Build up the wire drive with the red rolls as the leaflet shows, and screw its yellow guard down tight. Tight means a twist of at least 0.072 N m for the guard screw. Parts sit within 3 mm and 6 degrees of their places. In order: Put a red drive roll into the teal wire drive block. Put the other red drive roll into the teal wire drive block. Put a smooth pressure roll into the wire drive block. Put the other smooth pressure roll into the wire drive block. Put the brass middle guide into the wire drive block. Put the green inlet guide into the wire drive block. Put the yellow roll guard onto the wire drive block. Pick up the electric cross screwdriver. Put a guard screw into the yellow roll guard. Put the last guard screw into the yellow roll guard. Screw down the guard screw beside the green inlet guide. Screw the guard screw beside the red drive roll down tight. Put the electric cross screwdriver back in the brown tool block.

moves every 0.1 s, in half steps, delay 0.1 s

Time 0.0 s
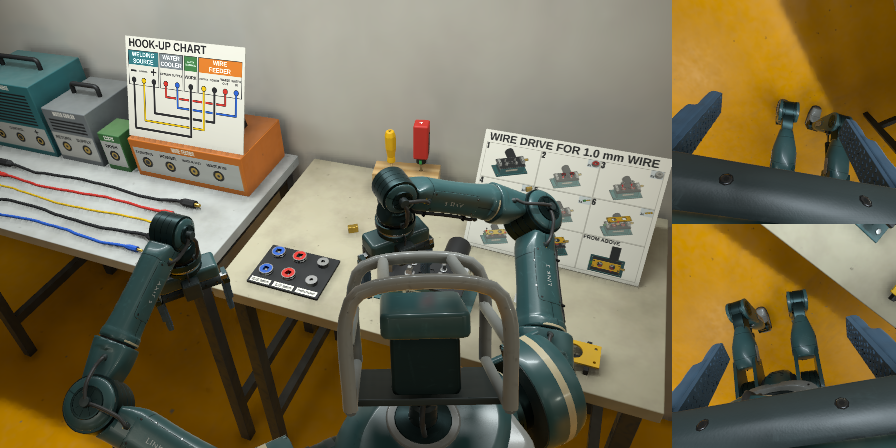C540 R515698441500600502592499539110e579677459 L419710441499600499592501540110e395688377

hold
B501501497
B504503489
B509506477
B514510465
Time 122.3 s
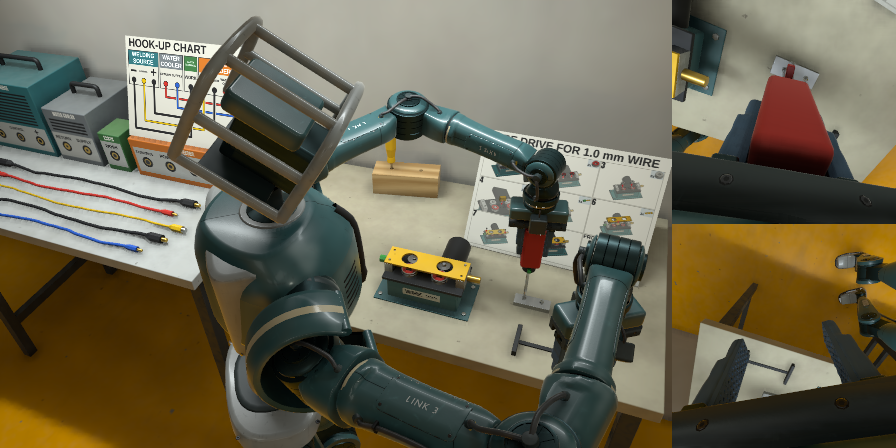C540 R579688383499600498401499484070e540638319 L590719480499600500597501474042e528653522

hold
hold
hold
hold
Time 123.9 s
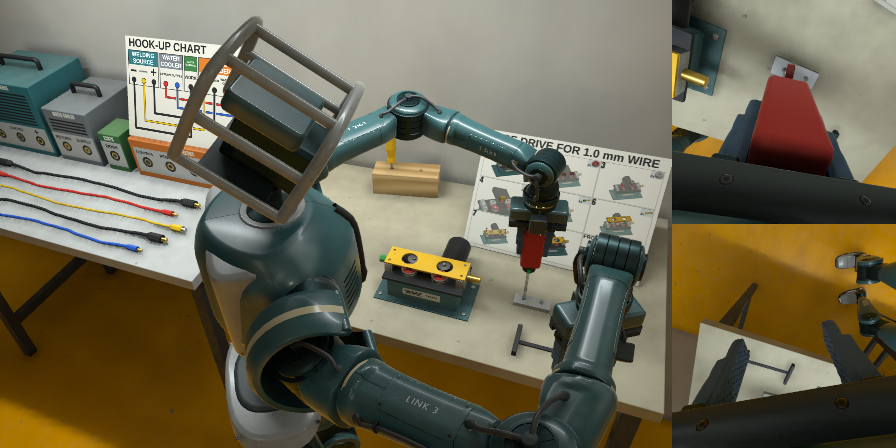C540 R579688383499600498401499484070e540638319 L590719480499600500597501474042e528653522

L498504500
hold
hold
L498504500
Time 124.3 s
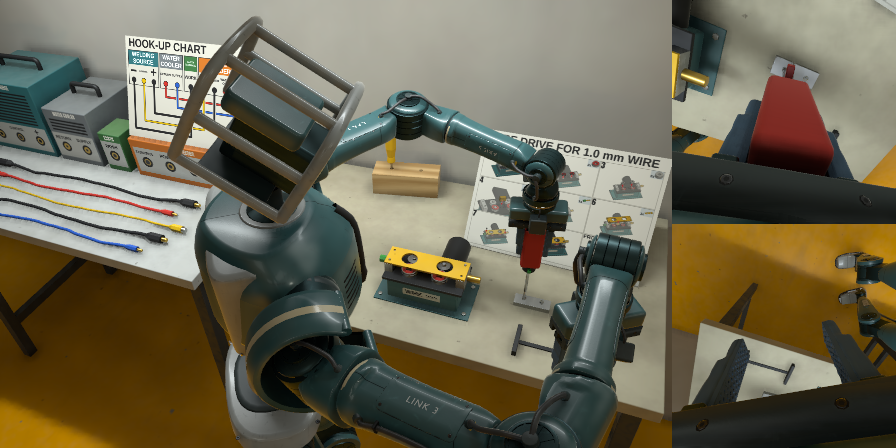C540 R579688383499600498401499484070e540638319 L590719480499600499597500474042e527653522

hold
hold
hold
hold
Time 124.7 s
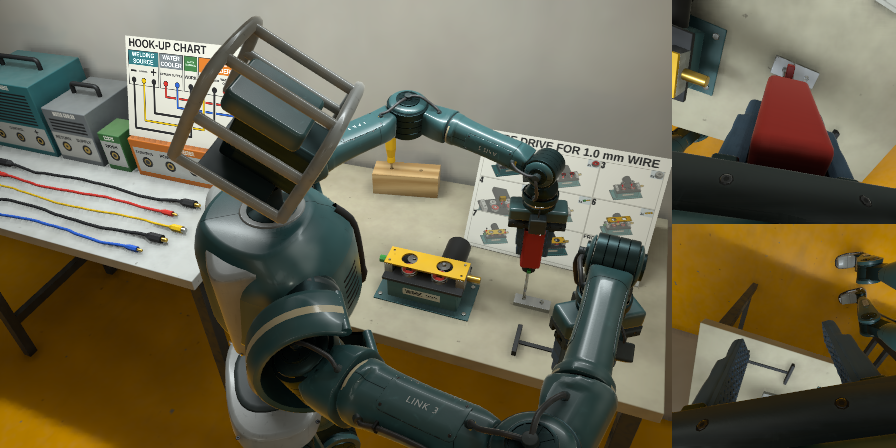C540 R579688383499600498401499484070e540638319 L590719480499600499597500474042e527653522

hold
hold
hold
hold
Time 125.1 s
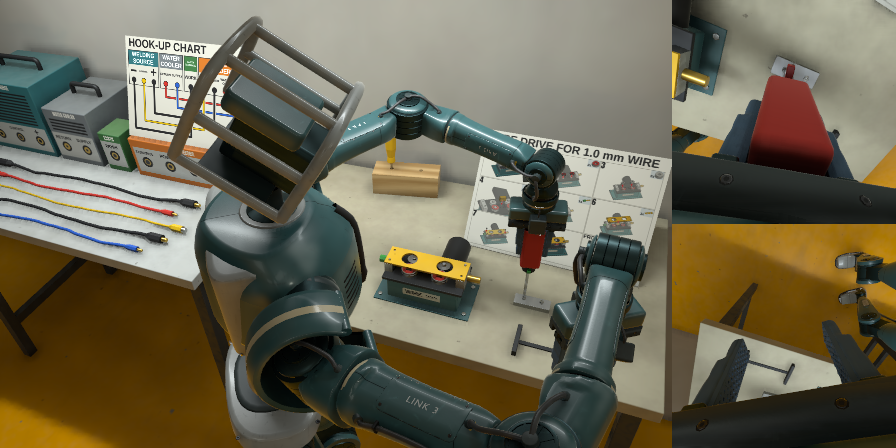C540 R579688383499600498401499484070e540638319 L590719480499600499597500474042e527653522

hold
hold
hold
hold
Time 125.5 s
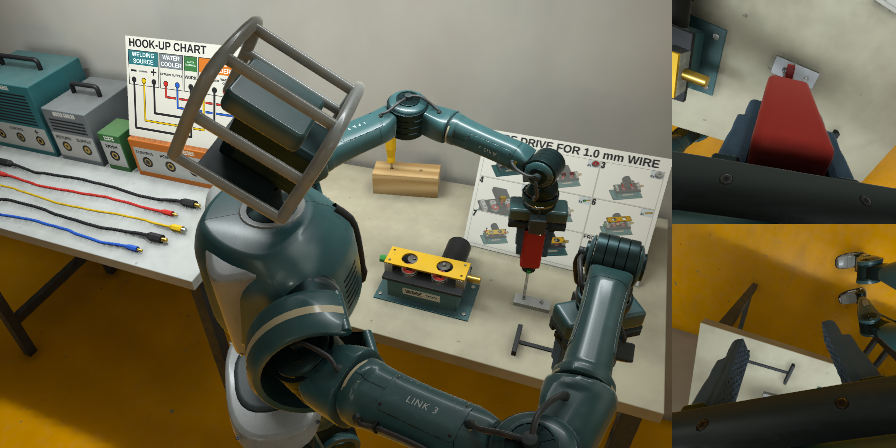C540 R579688383499600498401499484070e540638319 L590719480499600499597500474042e527653522

hold
hold
hold
L498502502
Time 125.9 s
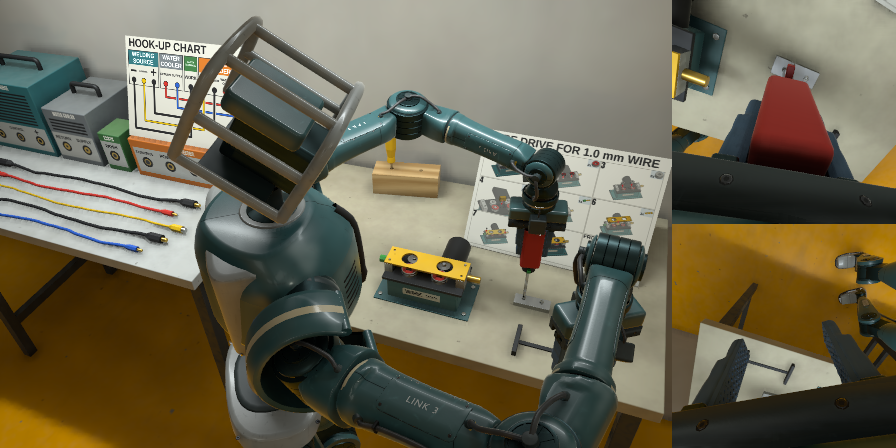C540 R579688383499600498401499484070e540638319 L590719480499600499597500474042e527653522

hold
L500500500
L500498500
L500496500
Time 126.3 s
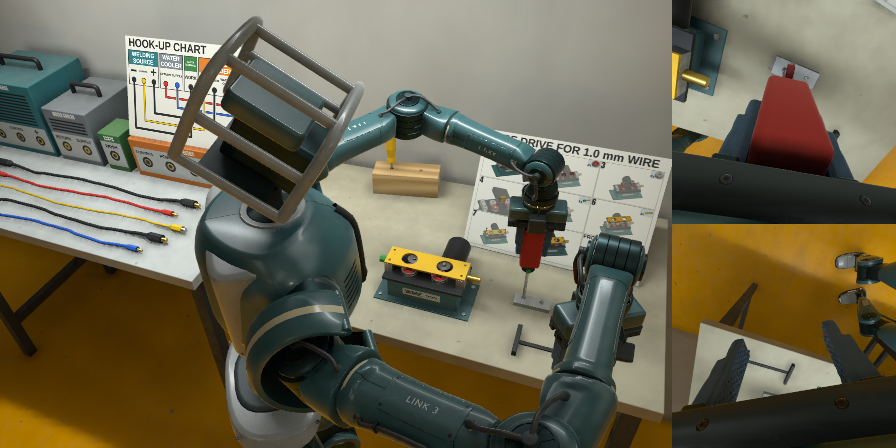C540 R579688383499600498401499484070e540638319 L590719480499600499597501474042e527653522

L500494500
hold
hold
hold
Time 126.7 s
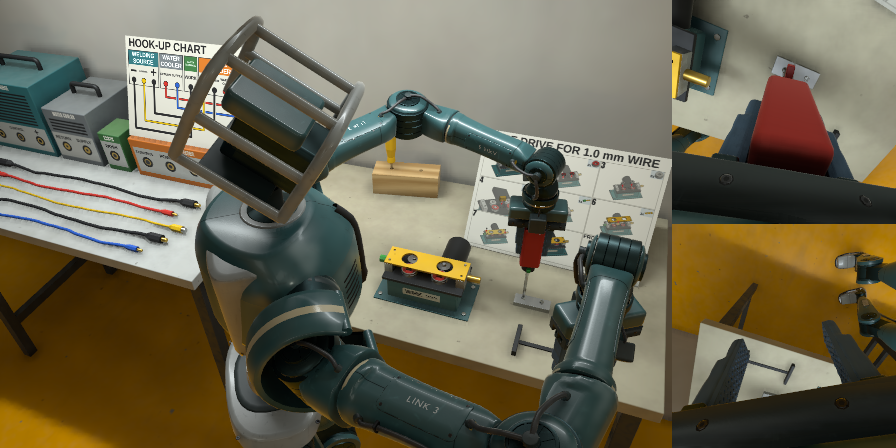C540 R580688383499600498401499484070e540638319 L590718480499600499597501474042e527653522

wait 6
L500496498
L500492498
L500490500
L500490500
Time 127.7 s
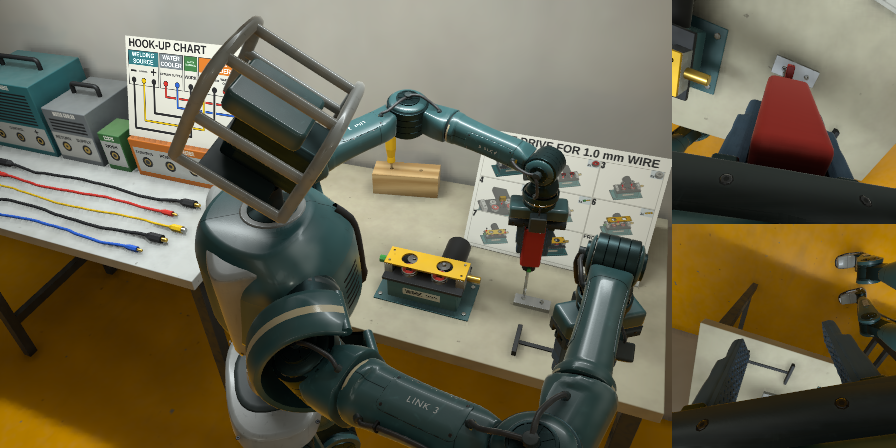C540 R580688383499600498401499484070e540638319 L590717480499600499597501474042e527653522

L500492500
L500490500
L500488500
L500488502
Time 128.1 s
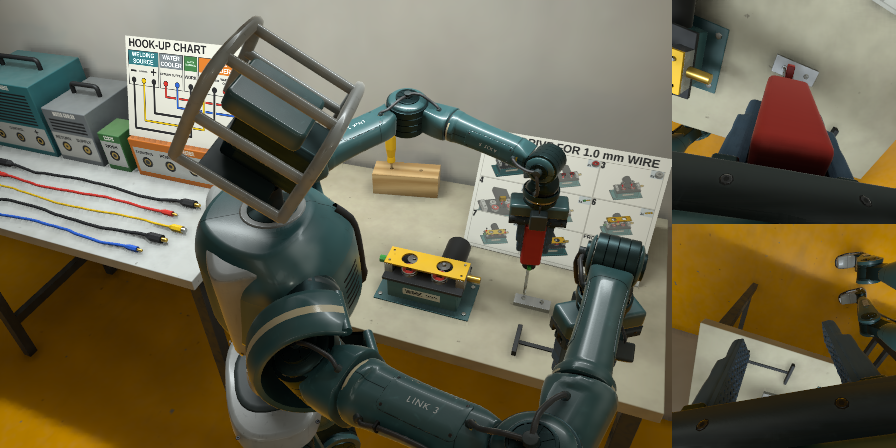C540 R580688383499600498401499484070e540638319 L590716480499600499597501474042e527652522

L498488502
hold
L500494500
hold
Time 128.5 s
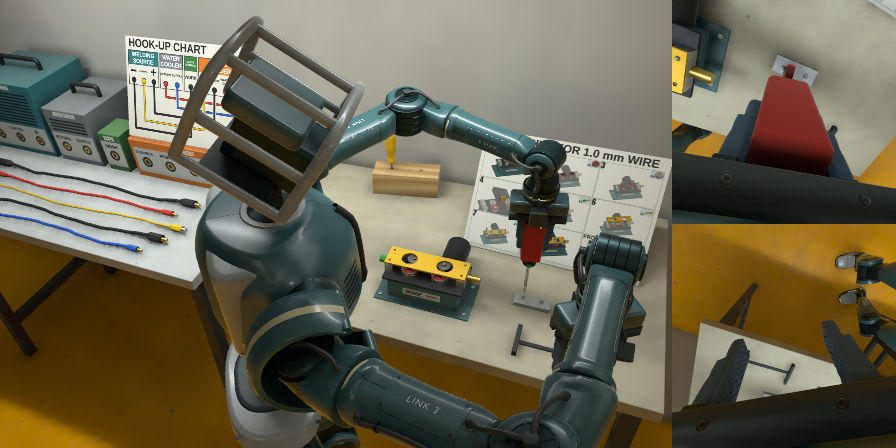C540 R580688383499600498401499484070e540638319 L590714480499600499597501474042e527651522

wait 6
L496478501
L494456501
L490430502
L483414506
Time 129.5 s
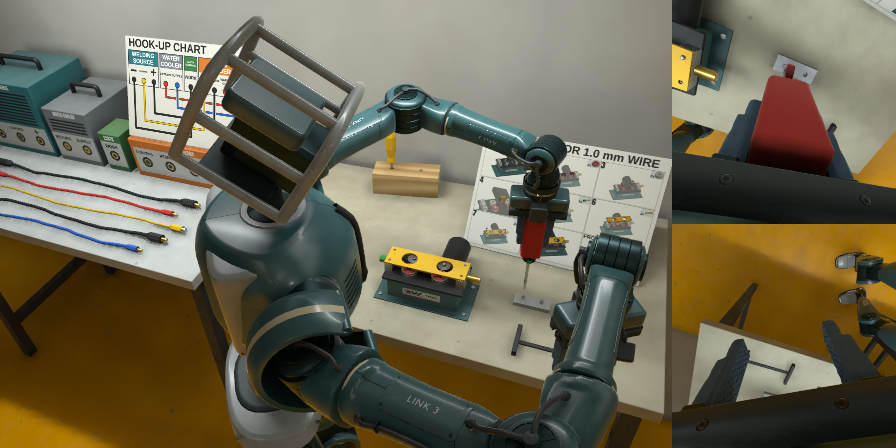C540 R580688383499600498401499484070e540638319 L589709481499600499597501474042e526648523

L478412511
L473424516
L459446528500502502500
L445466539500504502500e453480547
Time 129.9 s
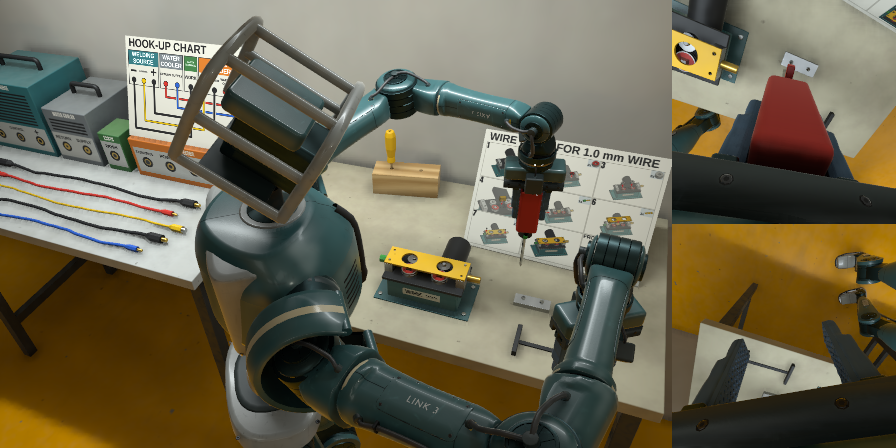C540 R580688383499600498401499484070e540638319 L584692483499600499597500474042e521641528

L431482548500506500500e441486558
L423492552500506500500
L421498552500506502500
L421498552500506502500
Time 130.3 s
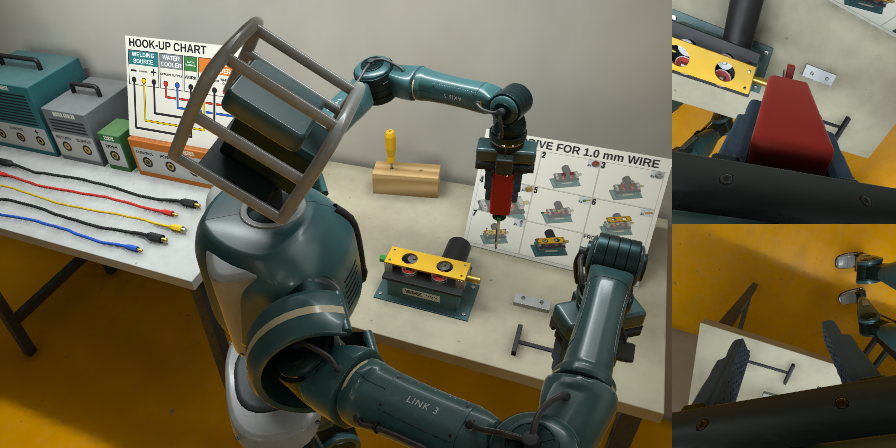C540 R579688383499600498401499484070e540638319 L569689494499600500596500470042e507640541

L419496553500506502500
L419496553500506500500
L421496552500506500500
L422496554500506502500
